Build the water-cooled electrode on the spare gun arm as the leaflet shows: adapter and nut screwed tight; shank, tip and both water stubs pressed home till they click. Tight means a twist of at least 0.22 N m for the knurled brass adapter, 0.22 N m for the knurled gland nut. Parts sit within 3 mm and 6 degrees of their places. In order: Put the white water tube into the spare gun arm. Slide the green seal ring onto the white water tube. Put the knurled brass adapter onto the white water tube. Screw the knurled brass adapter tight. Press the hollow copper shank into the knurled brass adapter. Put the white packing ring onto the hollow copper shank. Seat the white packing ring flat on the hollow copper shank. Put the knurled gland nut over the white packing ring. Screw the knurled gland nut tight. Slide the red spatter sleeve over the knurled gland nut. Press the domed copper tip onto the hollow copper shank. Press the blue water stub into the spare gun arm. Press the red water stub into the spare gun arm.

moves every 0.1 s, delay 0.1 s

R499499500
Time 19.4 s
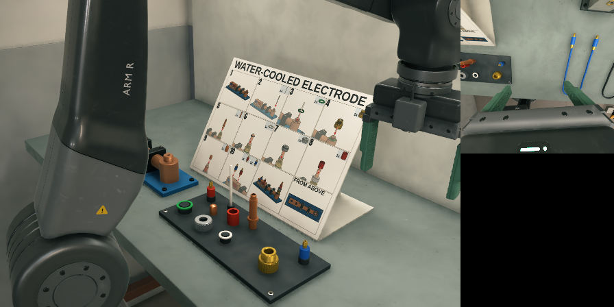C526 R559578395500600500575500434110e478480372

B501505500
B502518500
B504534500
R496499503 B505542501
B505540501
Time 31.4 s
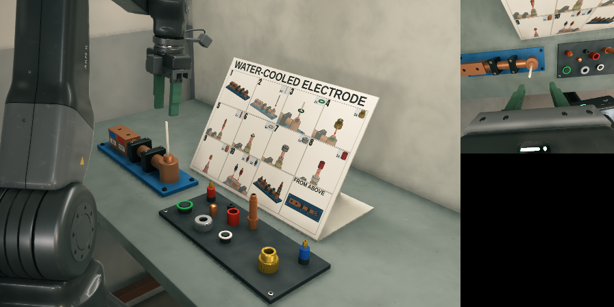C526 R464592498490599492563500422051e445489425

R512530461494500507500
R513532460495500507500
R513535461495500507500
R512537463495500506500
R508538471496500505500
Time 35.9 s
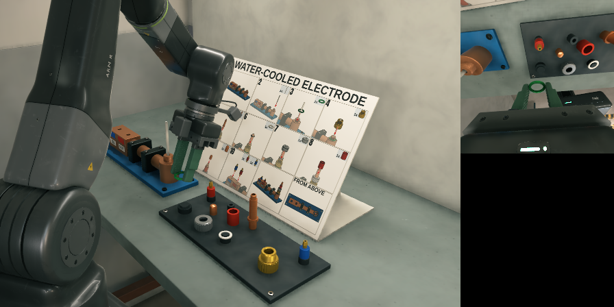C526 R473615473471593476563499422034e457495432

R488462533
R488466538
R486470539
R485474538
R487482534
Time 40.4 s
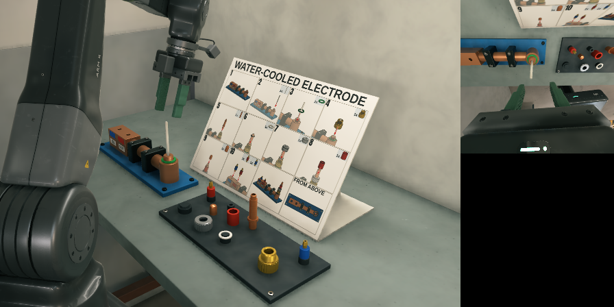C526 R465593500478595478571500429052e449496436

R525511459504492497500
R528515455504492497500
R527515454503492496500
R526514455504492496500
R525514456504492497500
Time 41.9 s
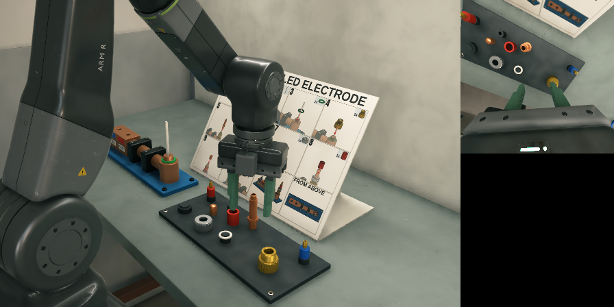C526 R509615431498600497594500467052e462483403

R515518475
R507519488501498499500
R502512496
R500504499
hold
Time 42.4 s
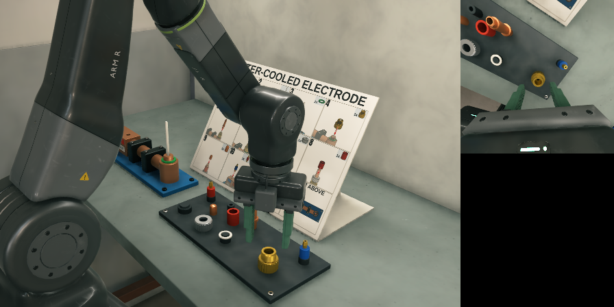C526 R515623422500600500596500472052e471485403

hold
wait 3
R499499501
hold
hold
hold
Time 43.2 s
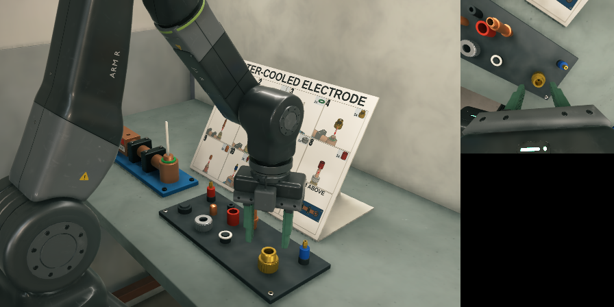C526 R515623422500600500596500472052e471485404

R501504499
R502509500
R502515500
R501519499
R500518499
R499514499
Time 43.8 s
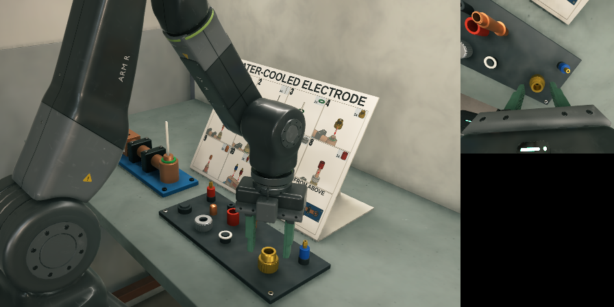C526 R516629422500600500596500472052e476489408

R499507499
hold
hold
R499500500500500500460
R499500500500500500460
R500500500500500500460
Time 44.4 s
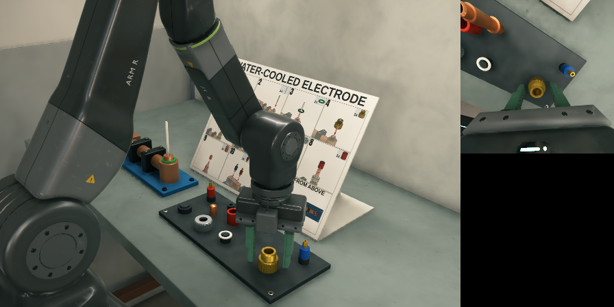C526 R516633422500600500596500472052e479491410

R500499499500500500460
R499499499500500500490
R499499500500500500490
R499499500500500499490
hold
R499499499500500500500
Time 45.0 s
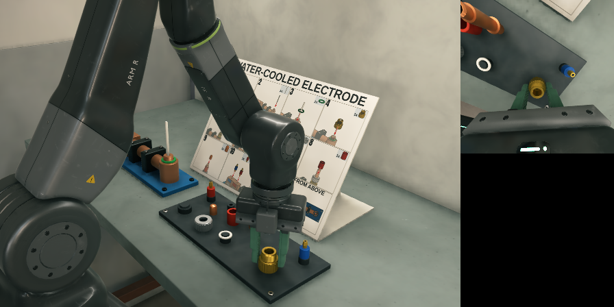C526 R516633422500600500596500472035e479491411

hold
hold
hold
hold
R499487502500496500500
R497475505500491500500
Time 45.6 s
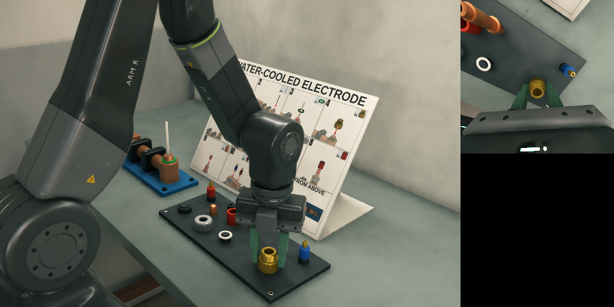C526 R516633422500600500596500473035e479491411

R490470515500487500500
R482472526500485500500
R478475535500483500500
R477479539501483500500
R476481542501483500500
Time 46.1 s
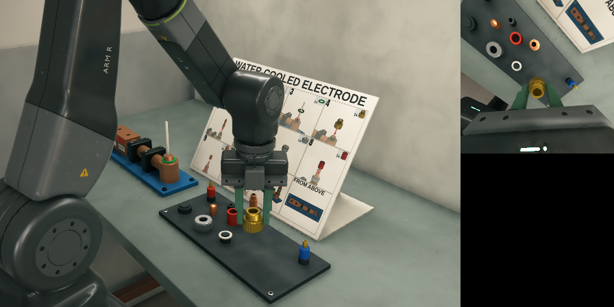C526 R508618435501600500600499500035e465484406

R474482543500483501500
R473482543500483501500
R473483542501483500500
R474483542501482500500
R475483543500482501500
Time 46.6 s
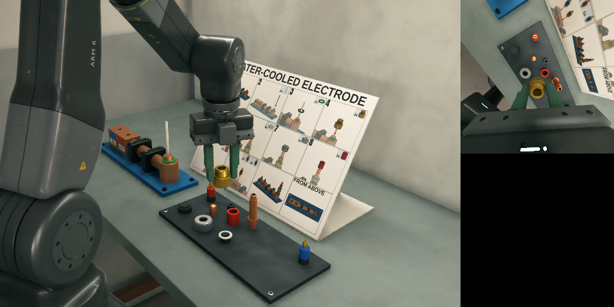C526 R493609458501600500595499532035e455483408

R475483543500483501500
R473482542501483500500
R472482542501483500500
R472482542501483501500
R472481542500483501500
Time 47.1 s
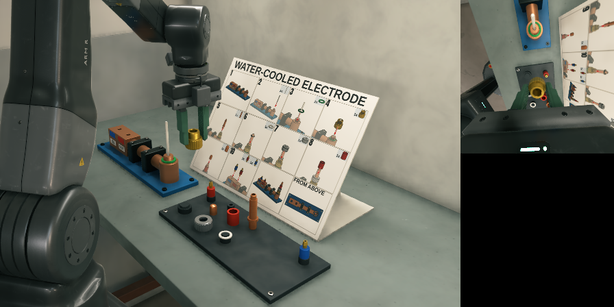C526 R478599482501600500579500562035e448484414

R473481541500483500500
R474483539501484500500
R476487534501485500500
R484497524500487500500
R492508514500489501500
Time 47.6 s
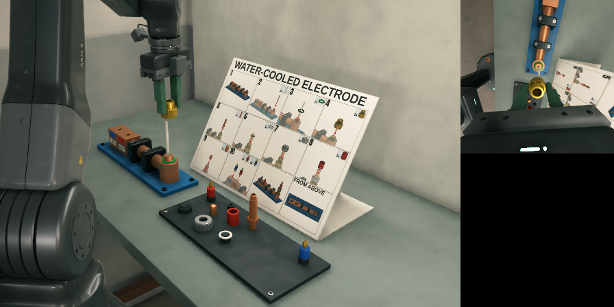C526 R464591503501600500556500583035e443488423

R497514505501493501500
R499514499
R500507497
R500501498
hold
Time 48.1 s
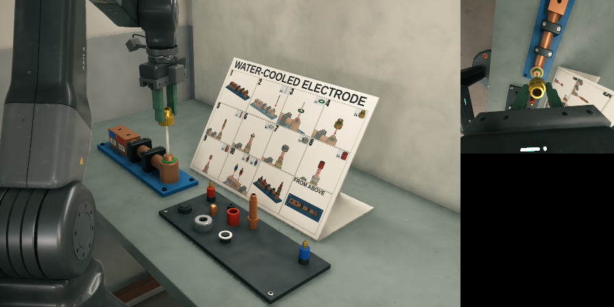C526 R462597505500600500549500587035e442491428

hold
hold
hold
R501499497
R501498497
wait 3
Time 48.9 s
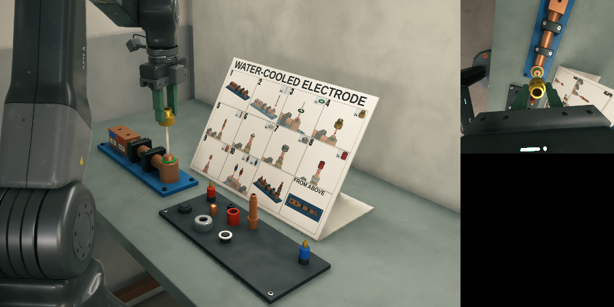C526 R462597505500600500549500587035e442491428

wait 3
R501501498
R501503498
R500504498
R500504498
hold
R501500498
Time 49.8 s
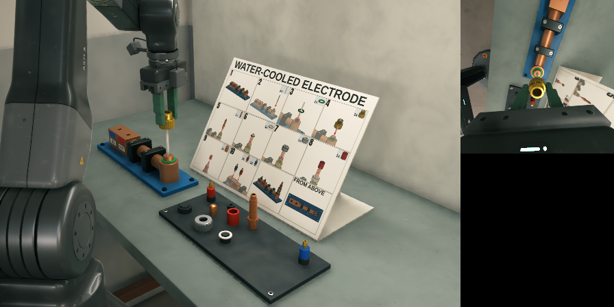C526 R463599504500600500549500587035e442491429

hold
hold
R499509499
R499521498
R500527499
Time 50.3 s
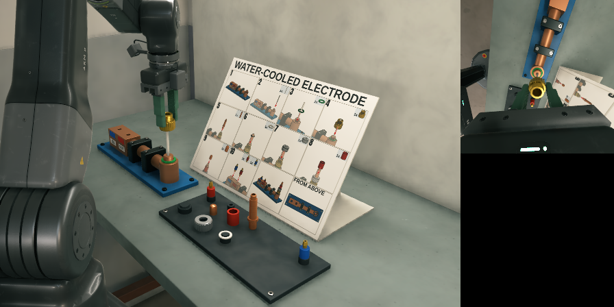C526 R463601504500600500549500587035e442492430

R500526499
R500523499
R501517499
R501509498
hold
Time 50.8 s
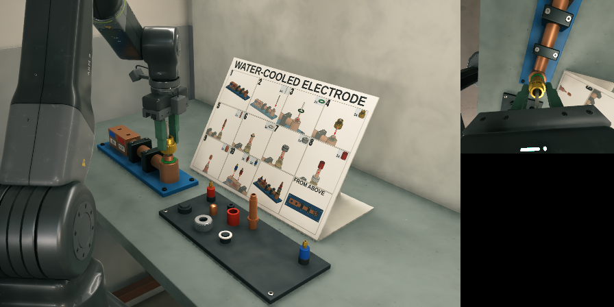C526 R463615505500600500549500587035e443496437

hold
hold
hold
hold
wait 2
R500500499
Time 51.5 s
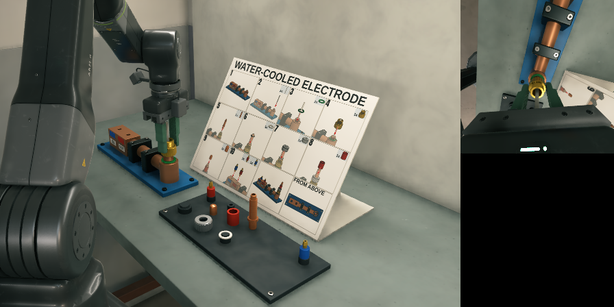C526 R463616504500600500549500587035e443497437

R500501500
R500504499
R500506498
hold
hold
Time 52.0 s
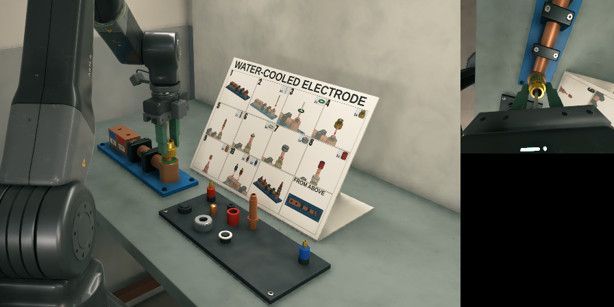C526 R463617505500600501549499587035e443497438

R500500497
R500496497
hold
hold
R500498498
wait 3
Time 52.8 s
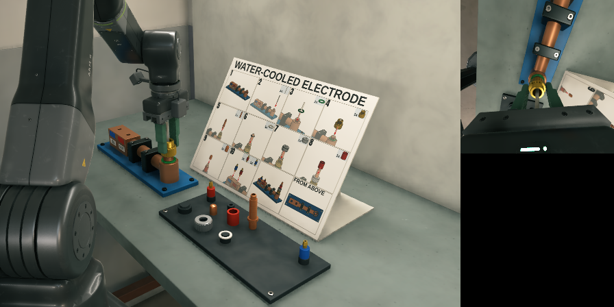C526 R463616504500600500549500587035e443497437

hold
hold
R500499499
R500500500
R500503500
R499506499
R499505498
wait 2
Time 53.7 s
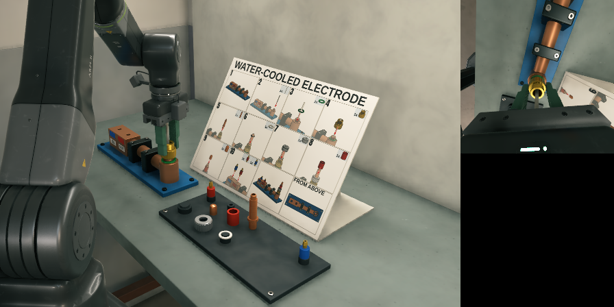C526 R462618505500600501549500587035e443497439

R500501499500522500500
R500501499500545500500
R501501499500552500500
R501500499500553500500
R501500500500553500500
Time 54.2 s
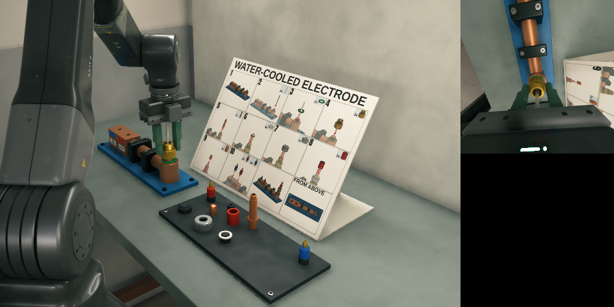C526 R462618505500600500586500551035e443498439

R501501500500553500500
R501500500500553500500
R501500500500553500500
R501500500500553500500
R502500500501553500500
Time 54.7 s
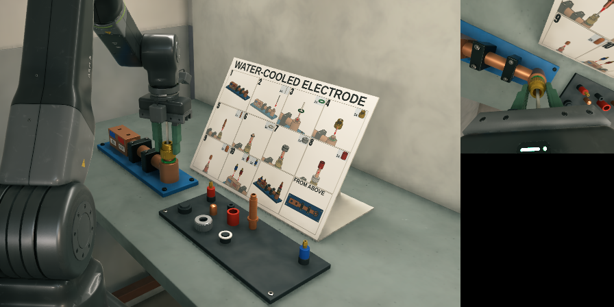C526 R462618505500600499589499455035e443498439

R502500500501553500500
R502500499500554500500
R503500499500554500500
R503500499500553499500
R503500499500553499500
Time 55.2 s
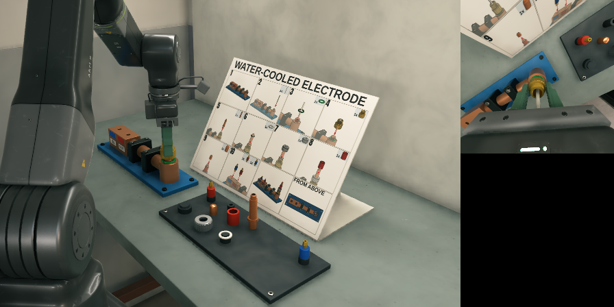C526 R462618505499600499509499400035e443498439

R502500498500553499500
R501500499500553499500
R501500499500553500500
R501500499500553500500
R501500499500550500500
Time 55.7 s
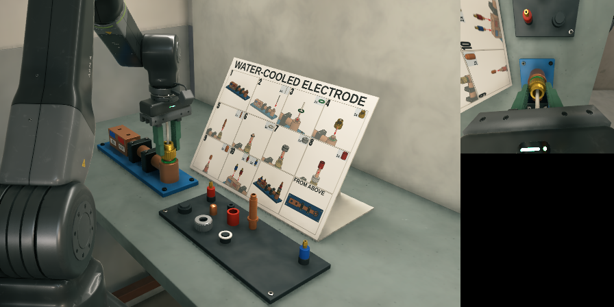C526 R462618505499600499421499438035e443498439

R501500499500531500500
R501499499500511500500
hold
hold
R501500499500500500515
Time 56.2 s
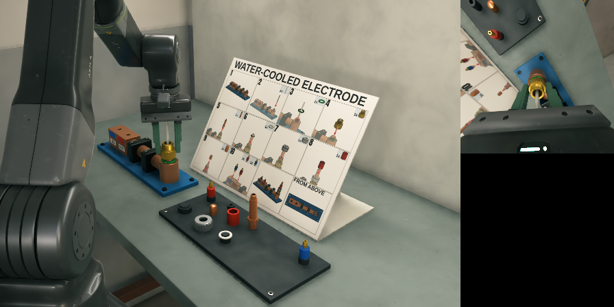C526 R462618505499600500402499482035e443498439

R501500499500500500512
hold
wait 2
R501499499
R500498499500499500500
R499498499500494500500
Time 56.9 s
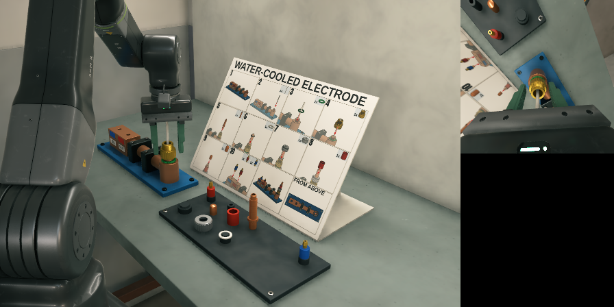C526 R463619505499600500402499482047e443498439

R499497499500486500500
R499497499500470500500
R500498499500455500500
R500499498501449500500
R501500498501448500500
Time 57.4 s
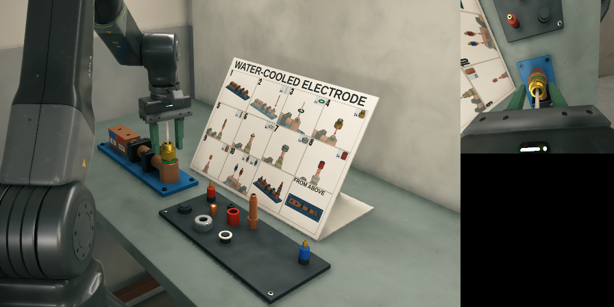C526 R462618505500600499419499441047e443498439

R501499498500447500500
R500499499500447500500
R499499499500447500500
R500499499500447500500
R501499499500447500500
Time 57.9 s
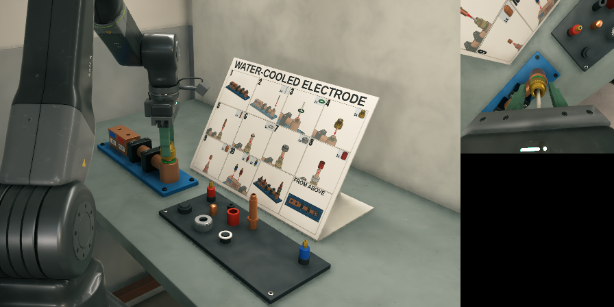C526 R462618505500600500507500400047e443498439

R501499498500447500500
R500499498500448500500
R500499499500448500500
R500500499500447500500
R500500499500447500500
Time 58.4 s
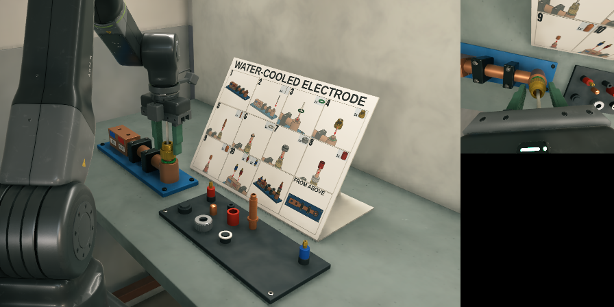C526 R462618505500600500588499452047e443498439

R500499498500447500500
R500498498500447500500
R500498498500447500500
R500499498500447500500
R500499498500448500500
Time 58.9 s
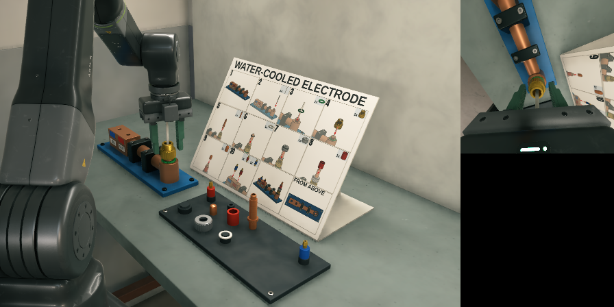C526 R462618505500600500587500549047e443498439

R500499498500448500500
R500499499500447500500
R500500499501447500500
R500500499501447500500
R500499498500447500500
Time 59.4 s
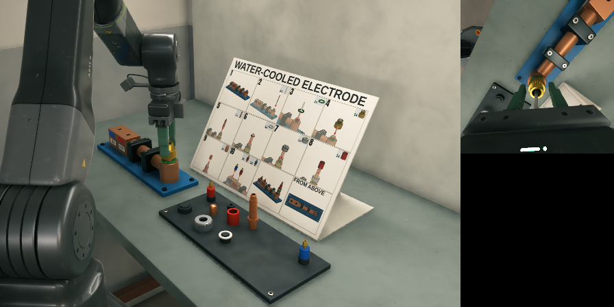C526 R462618505500600500505500600047e443498439

R500499499500447500500
R500499499500448500500
R501499498500448500500
R501499498500451500500
R500499498500469500500
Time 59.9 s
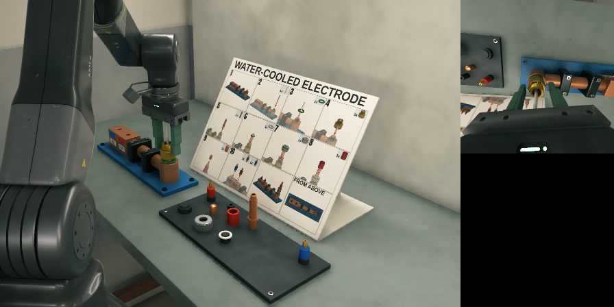C526 R462618505500600500418500557047e443498439

hold
hold
R501499499500500501460
R501499499500500501460
R500499499500500500460
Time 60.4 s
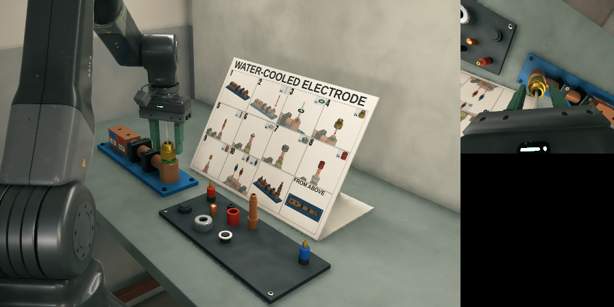C526 R462618505499600500406500533047e443498439

hold
R500499498501500500463
hold
R500499498500504500500
R500499498500523500500
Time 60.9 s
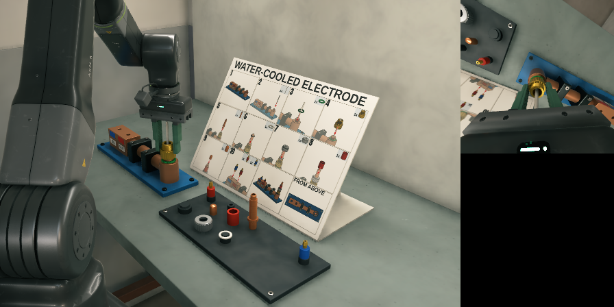C526 R462618505499600500405499533035e443497438

R500499499500543500500
R500499499500552500500
R500499499500554500500
R500499499500554500500
R499499499500554500500
